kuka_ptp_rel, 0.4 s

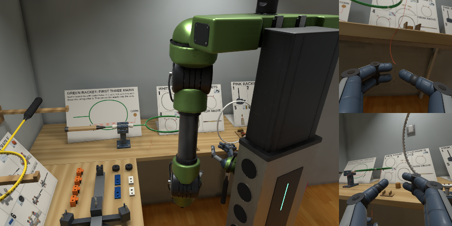R joints -95 -40 95 -122 -72 -147, 292 -114 864, 95 -3 30, -3 -100 0, 29, tips 0 -24 145, 12 22 146, -12 22 146. L joints -33 -14 60 139 -53 -62, 391 -20 699, 92 -40 0, -40 -92 0, 12, tips 0 15 129, 12 -14 130, -12 -14 131. Torso joints 596. Base. Camera -555 660 1561, 79 -45 -42, -49 -87 3

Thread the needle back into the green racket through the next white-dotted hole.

R: GRIP(28.7)
L: PTP_REL {A1 -0.01, A2 0.15, A3 -0.20, A4 0.03, A5 -0.03, A6 -0.04}
L: GRIP(0.0)
L: SET_thumb({thumb_x 0.0, thumb_y -8.3, thumb_z -0.2})
L: SET_index({index_x 0.0, index_y 7.9, index_z 0.0})
L: SET_middle({middle_x 0.0, middle_y 7.9, middle_z 0.0})
